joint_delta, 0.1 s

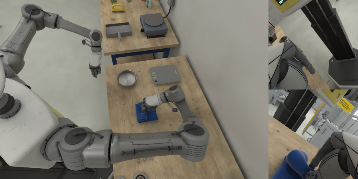R joints 66 68 -101 84 -31 78 50, 465 -279 960, -21 24 -95, -63 70 32, 0, tips 17 39 134, 18 58 135, 7 49 67, -11 47 60. L joints 85 54 -98 96 -44 72 71, 472 120 1049, -3 -2 -100, 86 50 -4, 25, tips 14 -22 134, 17 -79 136, 7 -47 80, -11 -43 71. Torso joints 815. Camera 140 -428 1807, 42 30 -86, 58 -82 0

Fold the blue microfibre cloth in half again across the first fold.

R487479498438510535468500t504535483i506466480m500500500r500499500 L500500500501500500500501t500500500i500500500m499500500r500499500
